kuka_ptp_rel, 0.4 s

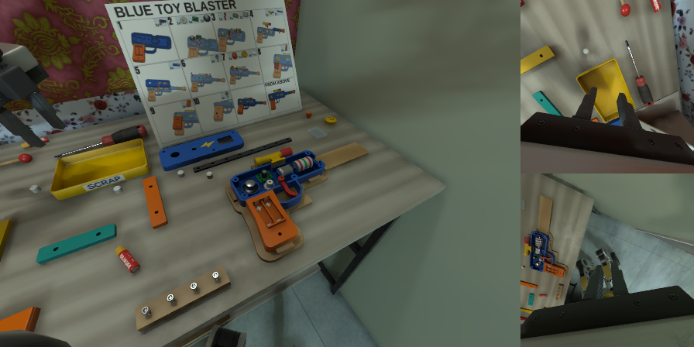R joints -5 136 37 101 -38 101 -130, 322 -269 287, 0 0 -100, -26 -97 0, 15. L joints 100 90 -77 110 -88 107 -69, 349 453 115, 12 6 -99, 99 2 12, 37. Torso joints 250. Base. Head 12 45. Camera 119 17 325, 69 15 -71, 21 -98 0

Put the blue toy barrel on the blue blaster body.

L: PTP_REL {A1 -1.83, A2 6.06, A3 1.68, A4 -9.83, A5 -4.49, A6 -2.35, A7 -5.72}
